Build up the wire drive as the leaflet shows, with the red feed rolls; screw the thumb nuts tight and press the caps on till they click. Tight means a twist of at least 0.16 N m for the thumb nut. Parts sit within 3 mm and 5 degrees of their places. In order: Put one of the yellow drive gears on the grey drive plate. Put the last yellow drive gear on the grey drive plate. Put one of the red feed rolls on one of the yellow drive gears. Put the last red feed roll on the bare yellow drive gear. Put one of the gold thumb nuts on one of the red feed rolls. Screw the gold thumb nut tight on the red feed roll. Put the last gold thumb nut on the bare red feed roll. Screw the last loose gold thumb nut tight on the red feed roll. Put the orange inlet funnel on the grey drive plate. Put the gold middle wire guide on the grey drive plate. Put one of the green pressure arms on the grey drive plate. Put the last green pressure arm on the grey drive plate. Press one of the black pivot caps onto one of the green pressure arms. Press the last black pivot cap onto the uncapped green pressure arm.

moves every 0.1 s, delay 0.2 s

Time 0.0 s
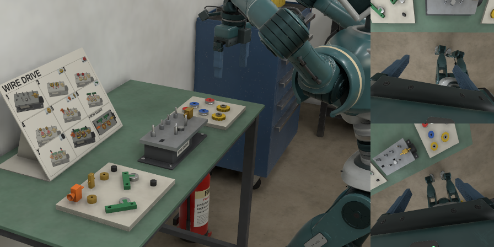C525 R551617675500600501562499578110e607593715 L534625602501600500561499579110e554579530

hold
B501502501
B504506505
B507512510
B511519515
B514525519
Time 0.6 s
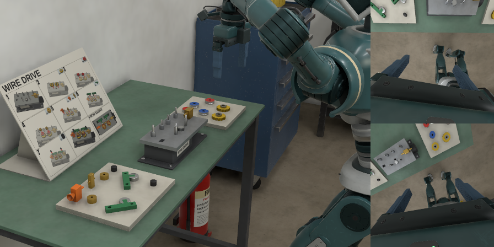C525 R549617674500600500561500579110e605593714 L533625601501600500560500580110e553579529

B516529522
B518532524
B519534526
B520535528
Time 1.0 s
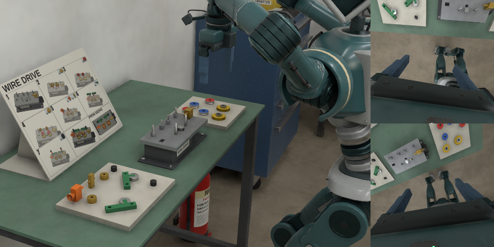C525 R533617663500600501556499583110e589593708 L522625589501600500555500583110e547579520

B520535528
B519534526
B517531524
B516528522
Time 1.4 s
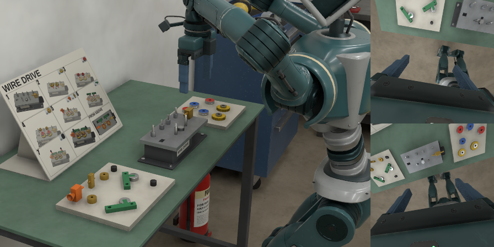C525 R514617647500600501549499587110e566593697 L509625572501600500548499588110e540579505

B513524519
B510519515
B507512510
B504506505
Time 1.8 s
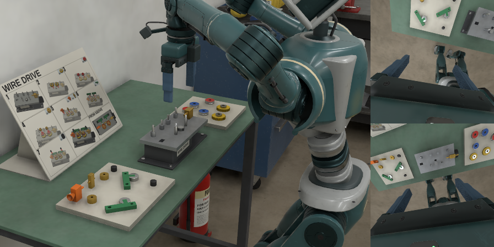C525 R500617634500600501544499590110e547593686 L499625559501600500542499591110e534579493

hold
hold
hold
hold
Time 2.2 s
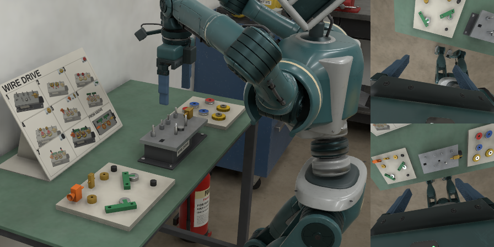C525 R497617631500600501542499591110e542593682 L498625556501600500541499591110e533579490

hold
R503505505500502500460e505498507
R507511511500504500460e511495516
R512519521500507500460e520493527
R517527529500510500462e528493534
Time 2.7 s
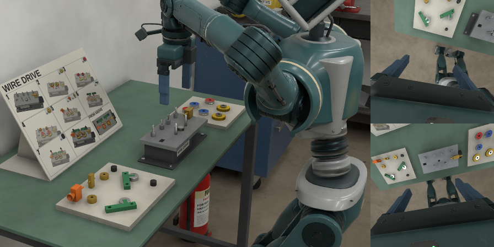C525 R498618632500600501543499590109e543593684 L498625556501600500541499591110e533579490

R520533533500512500500e529502537
R521534534500513500500e526512536
R521535534500513500500e526517535
R521535535500512499500e527518532
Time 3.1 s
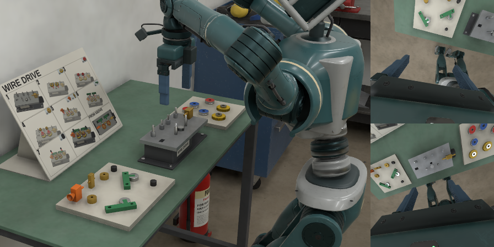C525 R504629643500600501556499583073e553591698 L498625556501600500541499591110e533580490

R521534534500512499500
R521534534500513500500
R521535535500513500500
R521535535500512500500
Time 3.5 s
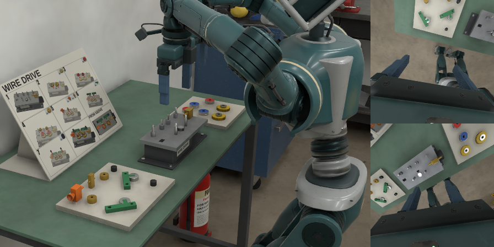C525 R513644659500600501570499571062e565599712 L498625556501600500541499591110e533579490

R520534534500512500500
R520533534500512500500
R521534534500513499500
R521534535500513499500
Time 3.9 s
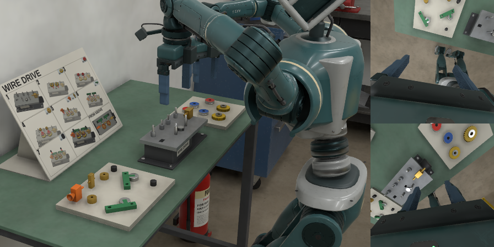C525 R521660674500600500583500556062e579608723 L498625556501600500541499591110e533579490

R521535534500512500500
R520537532500511500500
R517538526501509500500
R513537520501507500500
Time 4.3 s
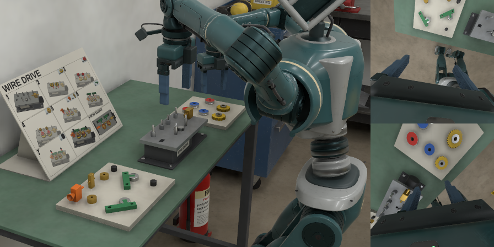C525 R529673687501600500591499542062e594617728 L498625556501600500541499591110e533579490

R508531512500505500500
R504523506
R501514502
R500508500
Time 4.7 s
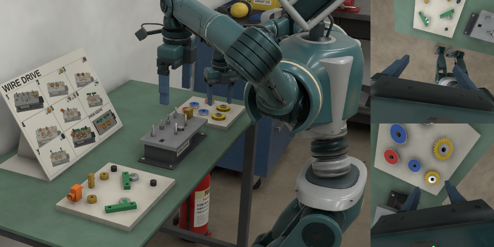C525 R535690698501600500596499529062e603623730 L498625556501600500541499591110e533579490

R499504500
hold
hold
R500500500
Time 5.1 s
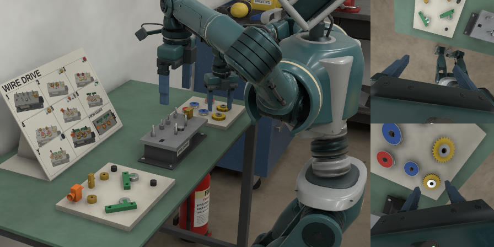C525 R535695699501600500596499529062e603625730 L498625556501600500541499591110e533579490

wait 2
R500506500
R499513499
R499516500
R499515500
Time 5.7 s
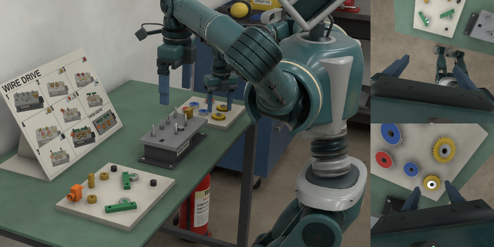C525 R535697699501600500596499529062e603625730 L498625556501600500541499591110e533579490

R500510500
R500505500
hold
hold
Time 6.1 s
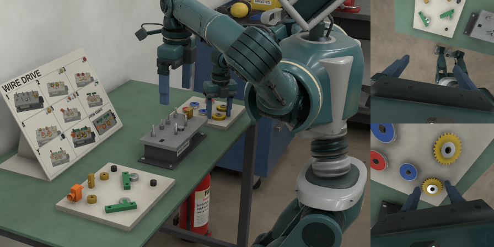C525 R535702699501600500596499529062e601627729 L498625556501600500541499591110e533579490

R500500500500500500460
R500500500500500500460
R500500500500500500460
R500500500500500500460
R500500500500500500490
